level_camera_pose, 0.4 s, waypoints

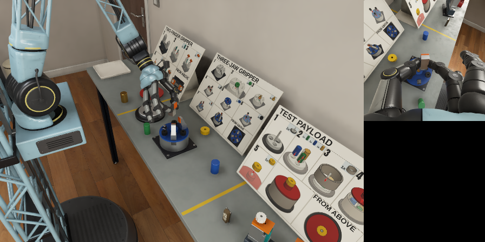R -39 588 863, 52 69 -50, -61 -10 -79, 11, tips 0 -19 175, 30 94 176, 0 15 176, -30 95 176. Camera 784, 0 61 79, 100 0 0
R490647466552569450439490421011t500500500i500500500m500500500r500500500

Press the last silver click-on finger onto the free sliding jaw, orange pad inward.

R484660471552570451440490421000t500528486m500461478r500499500
